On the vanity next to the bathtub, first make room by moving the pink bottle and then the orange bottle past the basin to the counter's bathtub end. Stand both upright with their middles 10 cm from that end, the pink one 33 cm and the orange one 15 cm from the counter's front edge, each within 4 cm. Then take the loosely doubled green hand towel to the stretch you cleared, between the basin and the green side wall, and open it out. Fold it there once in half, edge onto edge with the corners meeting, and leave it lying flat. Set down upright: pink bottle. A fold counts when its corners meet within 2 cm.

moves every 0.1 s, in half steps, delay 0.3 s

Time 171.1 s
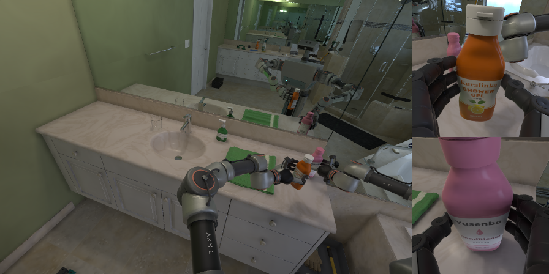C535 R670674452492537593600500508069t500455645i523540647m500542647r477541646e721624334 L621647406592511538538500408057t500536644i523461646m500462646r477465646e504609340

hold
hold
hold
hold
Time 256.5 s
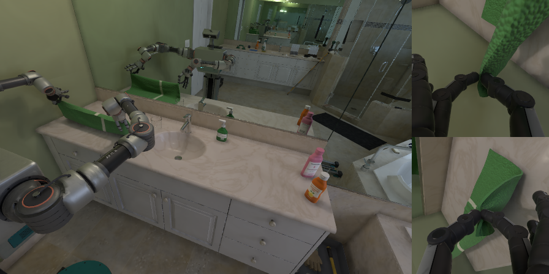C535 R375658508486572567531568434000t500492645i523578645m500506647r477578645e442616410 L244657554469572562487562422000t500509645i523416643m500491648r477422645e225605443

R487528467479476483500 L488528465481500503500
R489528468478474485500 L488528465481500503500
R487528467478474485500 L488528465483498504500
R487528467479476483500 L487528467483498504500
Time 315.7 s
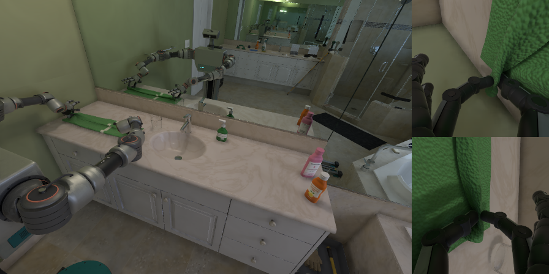C535 R377689533483558580511421560000t500489643i523578645m500507643r477587641e424637415 L248686576482557580490580441001t500530645i523423645m500512639r477422645e239624453

hold
hold
hold
hold
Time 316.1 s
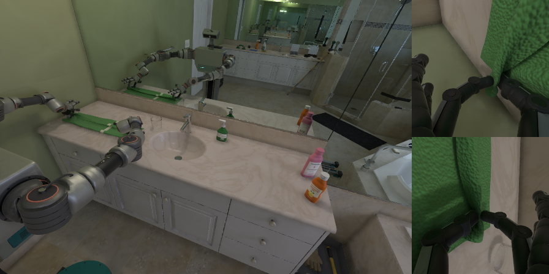C535 R377689533483558580511421560000t500489643i523578645m500507643r477587641e424637415 L248686576482557580490580441001t500530645i523423645m500512639r477422645e239624453

hold
hold
hold
hold
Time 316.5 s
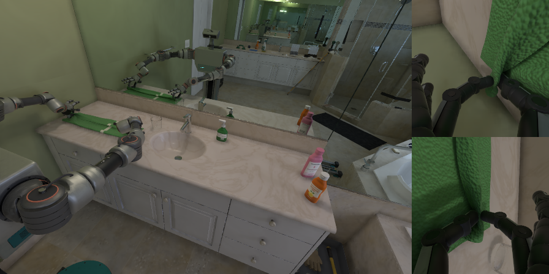C535 R377689533483558580511421560000t500489643i523578645m500507643r477587641e424637415 L248686576482557580490580441001t500530645i523423645m500512639r477422645e239624453

hold
hold
hold
hold
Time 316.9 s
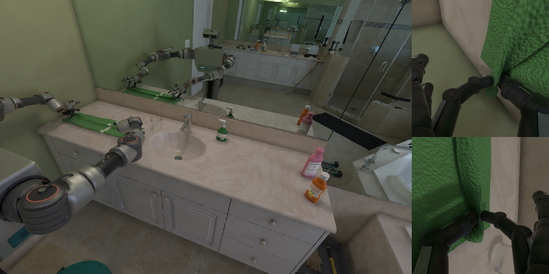C535 R377689533483558580511421560000t500489643i523578645m500507643r477587641e424637415 L248686576482557580490580441001t500530645i523423645m500512639r477422645e239624453

hold
hold
hold
hold
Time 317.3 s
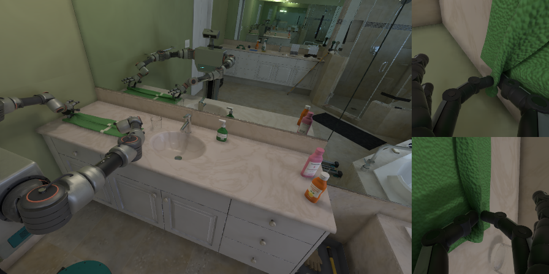C535 R377689533483558580511421560000t500489643i523578645m500507643r477587641e424637415 L248686576482557580490580441001t500530645i523423645m500512639r477422645e239624453

hold
hold
hold
hold
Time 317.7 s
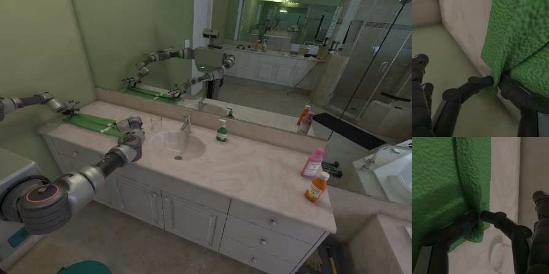C535 R377689533483558580511421560000t500489643i523578645m500507643r477587641e424637415 L248686576482557580490580441001t500530645i523423645m500512639r477422645e239624453

hold
hold
hold
hold
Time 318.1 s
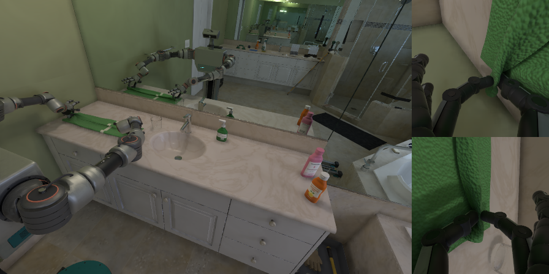C535 R377689533483558580511421560000t500489643i523578645m500507643r477587641e424637415 L248686576482557580490580441001t500530645i523423645m500512639r477422645e239624453

hold
hold
hold
hold
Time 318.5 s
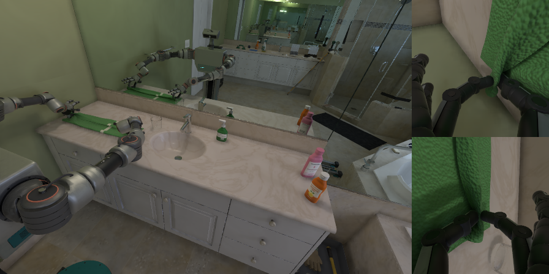C535 R377689533483558580511421560000t500489643i523578645m500507643r477587641e424637415 L248686576482557580490580441001t500530645i523423645m500512639r477422645e239624453

hold
hold
hold
hold
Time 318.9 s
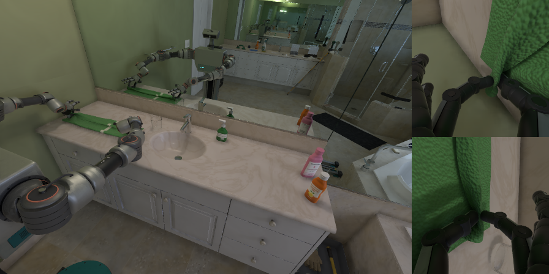C535 R377689533483558580511421560000t500489643i523578645m500507643r477587641e424637415 L248686576482557580490580441001t500530645i523423645m500512639r477422645e239624453

hold
hold
hold
hold
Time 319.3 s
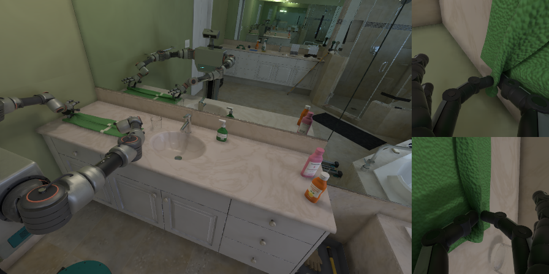C535 R377689533483558580511421560000t500489643i523578645m500507643r477587641e424637415 L248686576482557580490580441001t500530645i523423645m500512639r477422645e239624453

hold
hold
hold
hold
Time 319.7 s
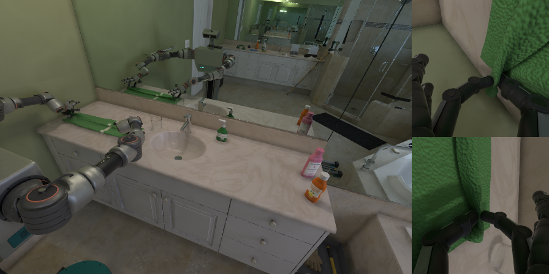C535 R377689533483558580511421560000t500489643i523578645m500507643r477587641e424637415 L248686576482557580490580441001t500530645i523423645m500512639r477422645e239624453

hold
hold
hold
hold
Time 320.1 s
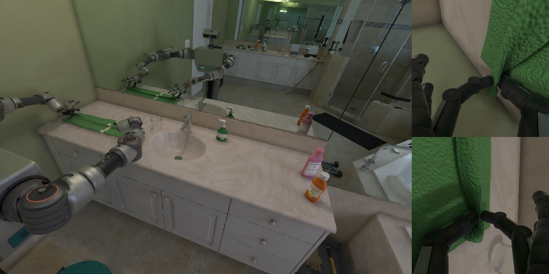C535 R377689533483558580511421560000t500489643i523578645m500507643r477587641e424637415 L248686576482557580490580441001t500530645i523423645m500512639r477422645e239624453

hold
hold
hold
hold
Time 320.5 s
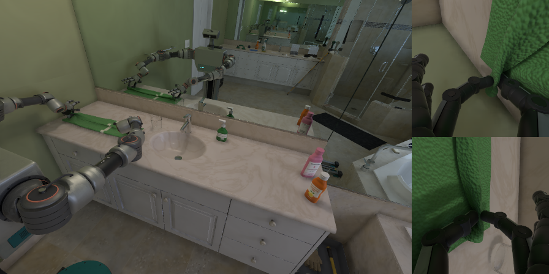C535 R377689533483558580511421560000t500489643i523578645m500507643r477587641e424637415 L248686576482557580490580441001t500530645i523423645m500512639r477422645e239624453

hold
hold
hold
hold
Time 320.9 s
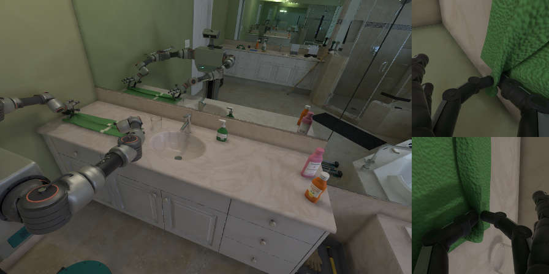C535 R377689533483558580511421560000t500489643i523578645m500507643r477587641e424637415 L248686576482557580490580441001t500530645i523423645m500512639r477422645e239624453

hold
hold
hold
hold
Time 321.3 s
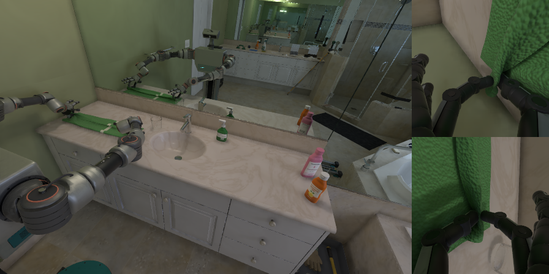C535 R377689533483558580511421560000t500489643i523578645m500507643r477587641e424637415 L248686576482557580490580441001t500530645i523423645m500512639r477422645e239624453

hold
hold
hold
hold
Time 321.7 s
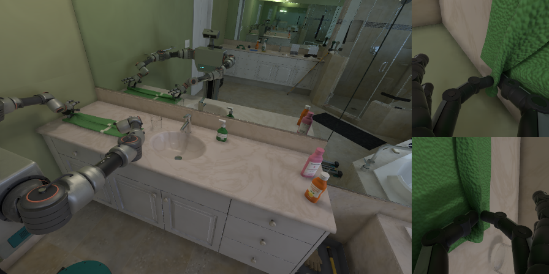C535 R377689533483558580511421560000t500489643i523578645m500507643r477587641e424637415 L248686576482557580490580441001t500530645i523423645m500512639r477422645e239624453

hold
hold
hold
hold
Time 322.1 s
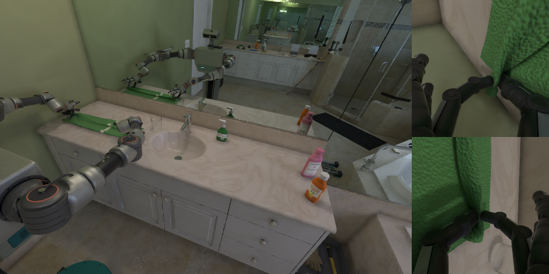C535 R377689533483558580511421560000t500489643i523578645m500507643r477587641e424637415 L248686576482557580490580441001t500530645i523423645m500512639r477422645e239624453

hold
hold
hold
hold
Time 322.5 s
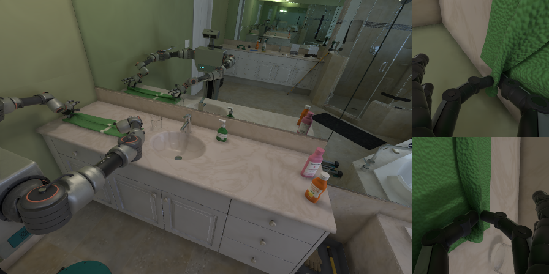C535 R377689533483558580511421560000t500489643i523578645m500507643r477587641e424637415 L248686576482557580490580441001t500530645i523423645m500512639r477422645e239624453

hold
hold
hold
hold
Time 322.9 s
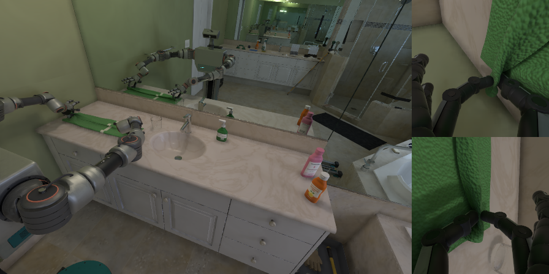C535 R377689533483558580511421560000t500489643i523578645m500507643r477587641e424637415 L248686576482557580490580441001t500530645i523423645m500512639r477422645e239624453

hold
hold
hold
hold
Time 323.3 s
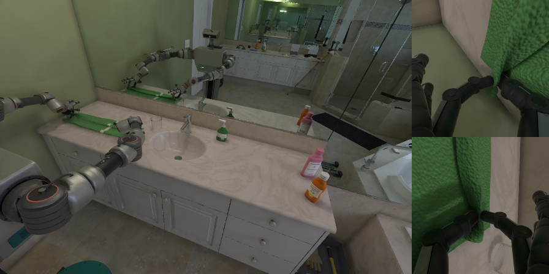C535 R377689533483558580511421560000t500489643i523578645m500507643r477587641e424637415 L248686576482557580490580441001t500530645i523423645m500512639r477422645e239624453

hold
hold
hold
hold
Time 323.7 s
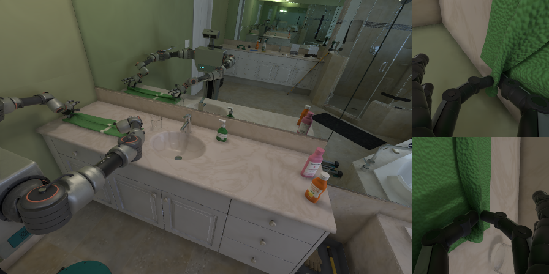C535 R377689533483558580511421560000t500489643i523578645m500507643r477587641e424637415 L248686576482557580490580441001t500530645i523423645m500512639r477422645e239624453

hold
hold
hold
hold
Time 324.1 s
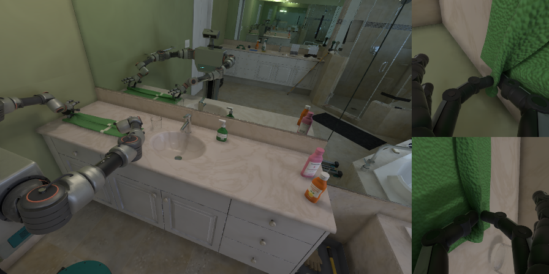C535 R377689533483558580511420560000t500489643i523578645m500507643r477587641e424637415 L248686576482557580490580441001t500530645i523423645m500512639r477422645e239624453

hold
hold
hold
hold
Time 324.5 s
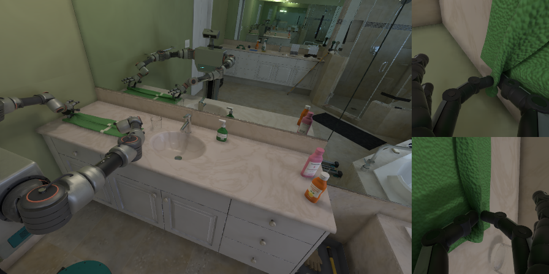C535 R377689533483558580511421560000t500489643i523578645m500507643r477587641e424637415 L248686576482557580490580441001t500530645i523423645m500512639r477422645e239624453

hold
hold
hold
hold
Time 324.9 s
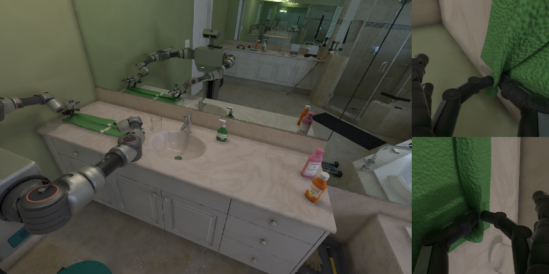C535 R377689533483558580511421560000t500489643i523578645m500507643r477587641e424637415 L248686576482557580490580441001t500530645i523423645m500512639r477422645e239624453

hold
hold
hold
hold
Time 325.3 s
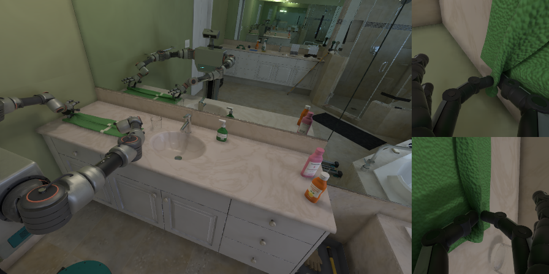C535 R377689533483558580511421560000t500489643i523578645m500507643r477587641e424637415 L248686576482557580490580441001t500530645i523423645m500512639r477422645e239624453

hold
hold
hold
hold
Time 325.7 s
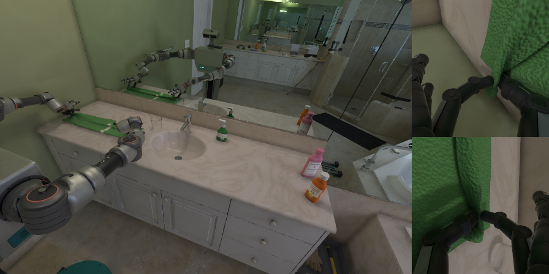C535 R377689533483558580511421560000t500489643i523578645m500507643r477587641e424637415 L248686576482557580490580441001t500530645i523423645m500512639r477422645e239624453

hold
hold
hold
hold
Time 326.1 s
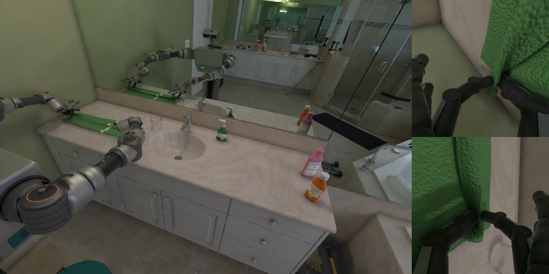C535 R377689533483558580511421560000t500489643i523578645m500507643r477587641e424637415 L248686576482557580490580441001t500530645i523423645m500512639r477422645e239624453

hold
hold
hold
hold
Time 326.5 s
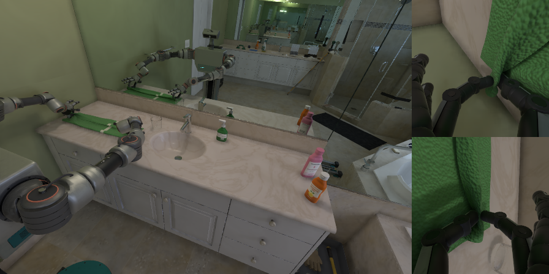C535 R377689533483558580511421560000t500489643i523578645m500507643r477587641e424637415 L248686576482557580490580441001t500530645i523423645m500512639r477422645e239624453

hold
hold
hold
hold
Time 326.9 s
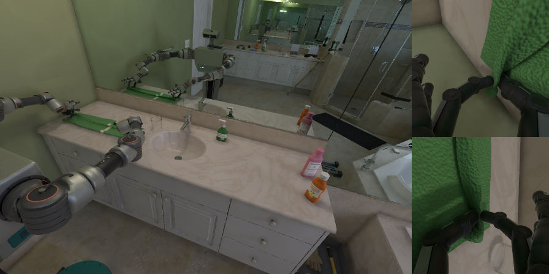C535 R377689533483558580511421560000t500489643i523578645m500507643r477587641e424637415 L248686576482557580490580441001t500530645i523423645m500512639r477422645e239624453

hold
hold
hold
hold
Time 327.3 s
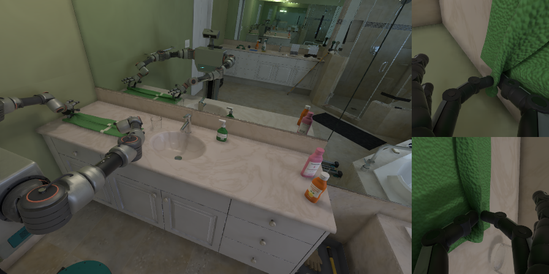C535 R377689533483558580511421560000t500489643i523578645m500507643r477587641e424637415 L248686576482557580490580441001t500530645i523423645m500512639r477422645e239624453

hold
hold
hold
hold
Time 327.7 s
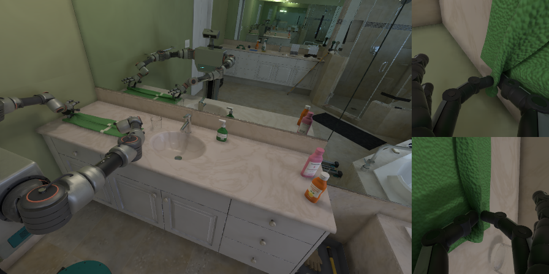C535 R377689533483558580511421560000t500489643i523578645m500507643r477587641e424637415 L248686576482557580490580441001t500530645i523423645m500512639r477422645e239624453

hold
hold
hold
hold
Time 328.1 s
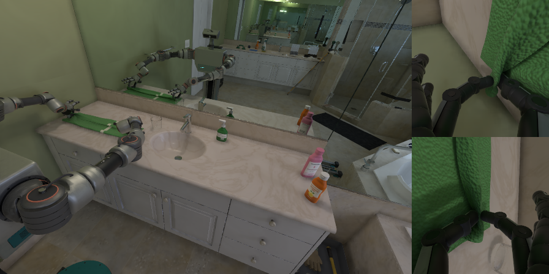C535 R377689533483558580511421560000t500489643i523578645m500507643r477587641e424637415 L248686576482557580490580441001t500530645i523423645m500512639r477422645e239624453

hold
hold
hold
hold
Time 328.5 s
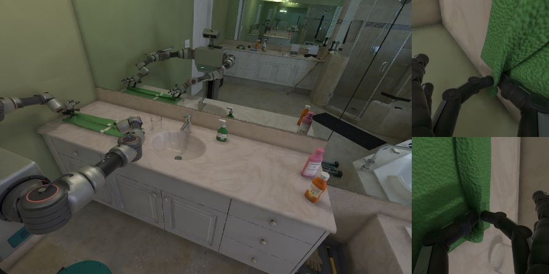C535 R377689533483558580511421560000t500489643i523578645m500507643r477587641e424637415 L248686576482557580490580441001t500530645i523423645m500512639r477422645e239624453

hold
hold
hold
Rm500467478 L499500502i500499499m500506497
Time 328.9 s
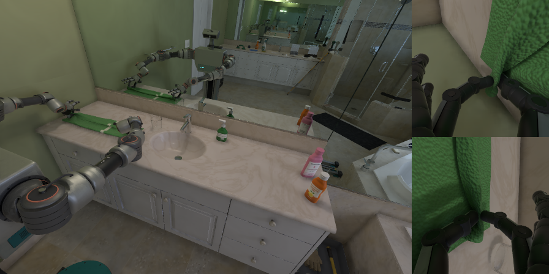C535 R377689533483558580511421560000t500489643i523578645m500507643r477587641e424637415 L248686576482557580490580441001t500530645i523423645m500512639r477422645e239624453

R499498502t500515493i500507496m500478488r500505497 Lt500489498i500492496m500495502r500493496
Rt500499500i500514492m500499499r500511492 Lt500494499i500486492m500476506r500486492
R501496503t500489502i500522486m500514503 L502498501t500497500i500479487m500466507r500478486
R501496503t500487502i500518488m500516503 Li500485491m500467505r500481487
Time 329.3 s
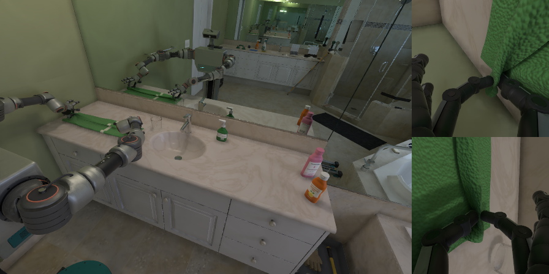C535 R377689534483558580511421560001t500489643i523579645m500507644r477587641e424637415 L248686576482557580490580441001t500529645i523421644m500510640r477421645e240624453

R501496503t500487502i500512491m500516503r500507494 Li500490493m500481502
R500496504t500493501m500507501r500506495 L499498502t500501500i500494495m500492500
R500496504t500498500m500501500 Lm500499500
R501496503
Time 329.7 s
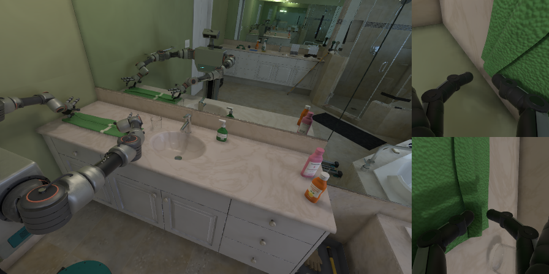C535 R377688534483558580511420560022t500480644i523600632m500519646r477597634e424637415 L248685576482557580490580441030t500526645i523402633m500478646r477400632e240624454

R501496503 L502498501
R501496503
R499494502 L500496500
R499486497 L499488497
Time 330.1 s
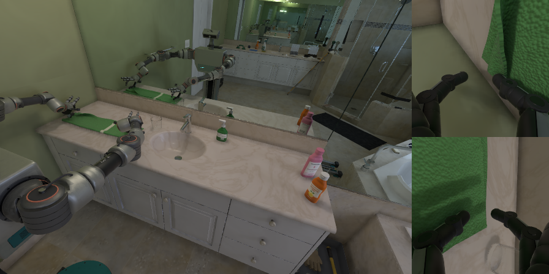C535 R378687535483558580511420560029t500476645i523602630m500523647r477603629e423637415 L248685576482557580490580441034t500527645i523398629m500475647r477398629e240624454

R497476492 L496476494
R496460483 L494458487
R494448478 L493442480
R492442476 L494438478e469458481
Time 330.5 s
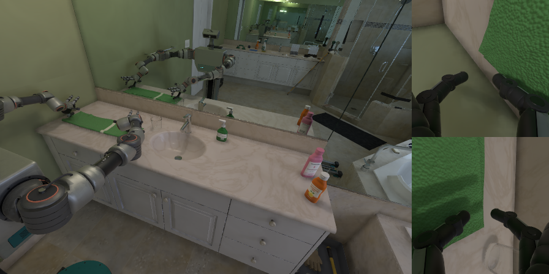C535 R377685535483557580511420559029t500476645i523602630m500522647r477603629e424636415 L249683576482557580490580441034t500527645i523398629m500475647r477398629e239623453

R491444473 L492438476e469460481
R487446463 L492442465e456468470
R482448448 L491446447
R476448430 L488448427
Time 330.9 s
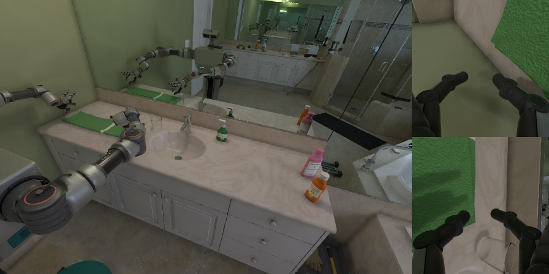C535 R376673530483557580511420559029t500476645i523602630m500522647r477603629e430628414 L247670572482557580490580441034t500527645i523398629m500475647r477398629e233616450

R470450417 L487448413
R468452412 L487450407
R468454417 L488454411
R477464433 L489466429
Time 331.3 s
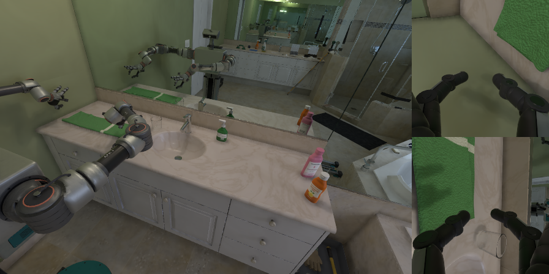C535 R372662517483557581511420559029t500476645i523602630m500522647r477603629e438618411 L245658558482557581490580441034t500527645i523398629m500475647r477398629e220609440

R484476453 L492476450
R490488477 L497488475
hold
hold
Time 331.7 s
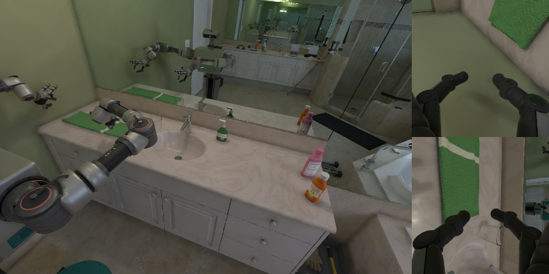C535 R366652500483557581511420559029t500476645i523602630m500522647r477603629e445610408 L242649540482556581490581442034t500527645i523398629m500475647r477398629e206610426

hold
hold
hold
hold
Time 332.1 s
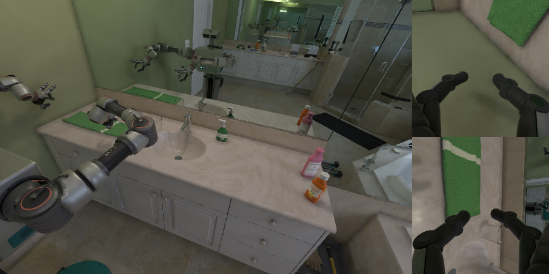C535 R365652498483557580511420559029t500476645i523602630m500522647r477603629e445608407 L242648539482557580490580441034t500527645i523398629m500475647r477398629e204610424

hold
hold
hold
hold
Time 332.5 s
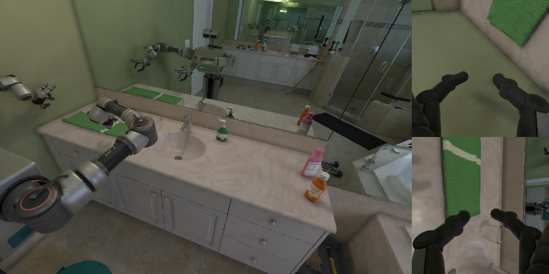C535 R365652498483557580511420559029t500476645i523602630m500522647r477603629e445608407 L242648538482557580490580441034t500527645i523398629m500475647r477398629e204610424

hold
hold
hold
hold
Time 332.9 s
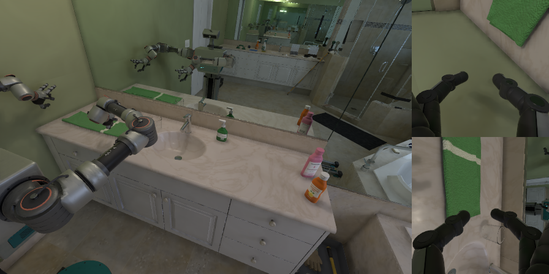C535 R365652498483558580511420560029t500476645i523602630m500522647r477603629e445608407 L242648538482557580490580441034t500527645i523398629m500475647r477398629e204610424

hold
hold
hold
hold
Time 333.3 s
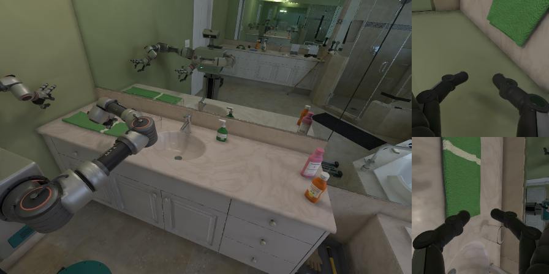C535 R365652498483558580511420560029t500476645i523602630m500522647r477603629e445608407 L242648539482557580490580441034t500527645i523398629m500475647r477398629e204610424

hold
hold
hold
hold
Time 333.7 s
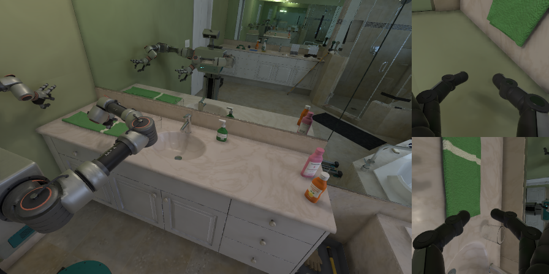C535 R365652498483558580511420560029t500476645i523602630m500522647r477603629e445608407 L242648539482557580490580441034t500527645i523398629m500475647r477398629e204610424

hold
hold
hold
hold
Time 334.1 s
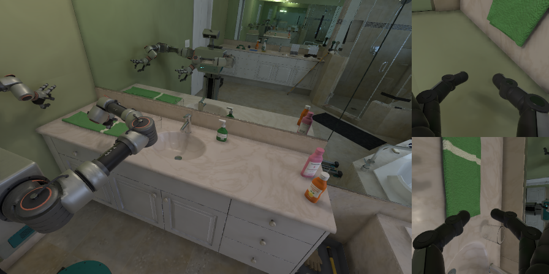C535 R365652498483558580511420560029t500476645i523602630m500522647r477603629e445608407 L242648539482557580490580441034t500527645i523398629m500475647r477398629e204610424

hold
hold
hold
hold
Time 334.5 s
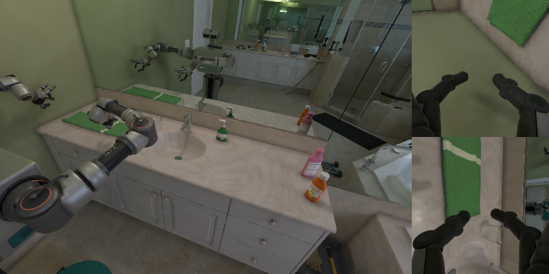C535 R365652498483558580511420560029t500476645i523602630m500522647r477603629e445608407 L242648539482557580490580441034t500527645i523398629m500475647r477398629e204610424

hold
hold
hold
hold
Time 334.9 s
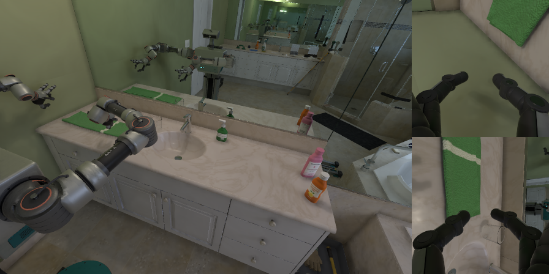C535 R365652498483558580511420560029t500476645i523602630m500522647r477603629e445608407 L242648539482557580490580441034t500527645i523398629m500475647r477398629e204610424

hold
hold
hold
hold
